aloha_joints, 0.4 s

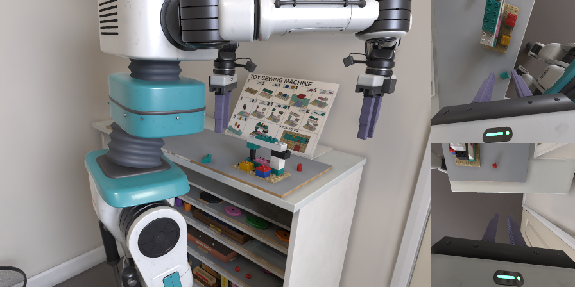R joints 95 33 -101 68 -82 84 -65, 576 -241 165, -1 0 -100, 99 17 0, 26. L joints 84 27 -93 130 -98 89 52, 287 66 136, 0 0 -100, -77 -64 0, 48. Torso joints 408. Base. Camera -243 -771 395, 50 81 -30, 86 -51 5
[1.467, 0.469, -1.622, 2.261, -1.708, 1.552, 0.913, 0.37, 1.662, 0.578, -1.768, 1.190, -1.438, 1.466, -1.141, 0.21, 0.408, 0.000, 0.000, 0.000]

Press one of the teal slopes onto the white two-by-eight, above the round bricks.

[1.309, 0.582, -1.770, 2.354, -1.969, 1.491, 1.169, 0.37, 1.662, 0.577, -1.769, 1.189, -1.439, 1.465, -1.141, 0.21, 0.408, 0.000, 0.000, 0.000]
